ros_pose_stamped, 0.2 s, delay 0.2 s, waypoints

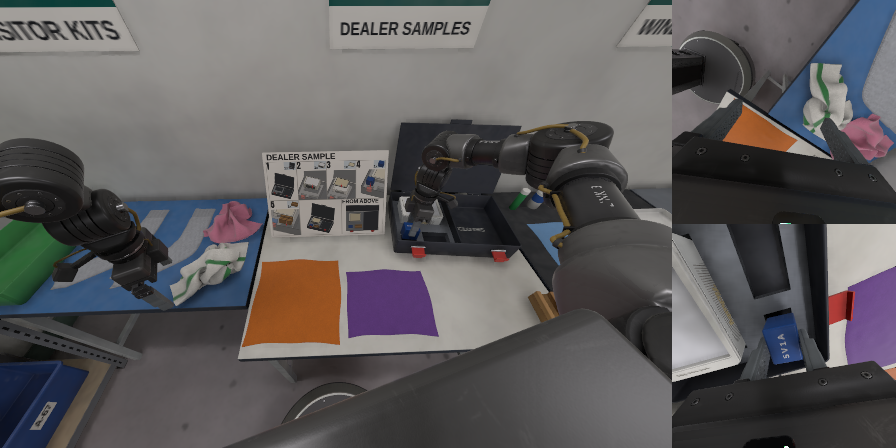R 539 -422 71, -8 12 -99, -93 35 11, 39. L 470 270 202, 0 0 -100, 99 17 0, 110. Base. Head -17 48. Camera 126 -23 664, 64 -20 -75, -29 -96 0
right_pose: {position: {x: 0.5386, y: -0.4222, z: 0.0709}, orientation: {x: -0.565, y: 0.822, z: 0.070, w: 0.001}}
right_gripper: {position: 0.0392}
left_pose: {position: {x: 0.4696, y: 0.2698, z: 0.2020}, orientation: {x: 0.644, y: 0.765, z: 0.001, w: 0.001}}
left_gripper: {position: 0.1100}
base: {forward: 0.0000, left: 0.0000, turn_left: 0.000}
head: {pan: -0.298, tilt: 0.841}

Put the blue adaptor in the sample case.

right_pose: {position: {x: 0.5407, y: -0.4284, z: 0.0649}, orientation: {x: -0.564, y: 0.823, z: 0.065, w: 0.001}}
right_gripper: {position: 0.0296}
left_pose: {position: {x: 0.4702, y: 0.2692, z: 0.2026}, orientation: {x: 0.640, y: 0.768, z: 0.000, w: 0.000}}
head: {pan: -0.296, tilt: 0.841}
